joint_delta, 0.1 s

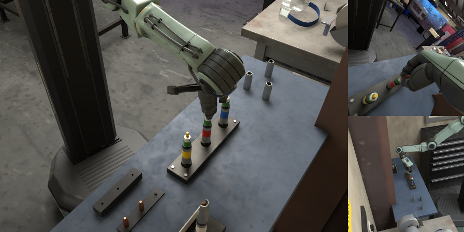R joints -2 42 45 30 -113 -132, 617 107 154, 1 6 -100, -75 66 4, 1, tips 20 46 148, 31 67 150, 8 64 149, -13 49 77. Torso joints 844. Base. Camera 1077 -351 767, -57 43 -70, 60 80 0

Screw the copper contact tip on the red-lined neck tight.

R528432622569539687499t501511497i499494498m500497499r500500497
